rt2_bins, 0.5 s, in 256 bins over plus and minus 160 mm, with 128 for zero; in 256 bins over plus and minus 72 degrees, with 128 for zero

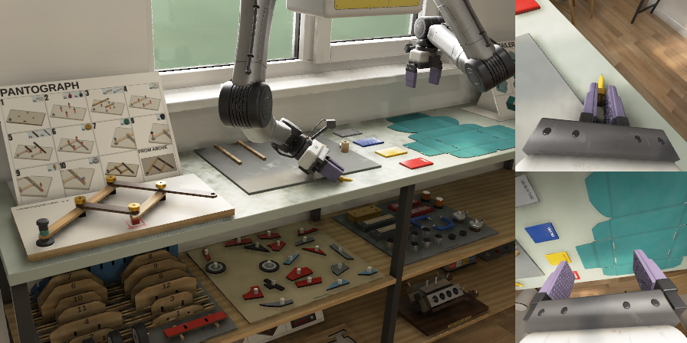R 165 -447 189, 0 0 -100, 0 -100 0, 94. L -24 33 23, -62 -58 -53, -69 73 0, 14. Base. Camera -1130 929 600, 80 -47 -38, -50 -87 2

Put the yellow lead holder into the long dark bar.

0 128 128 128 128 128 128 0 128 128 128 128 128 128 255 128 128 128
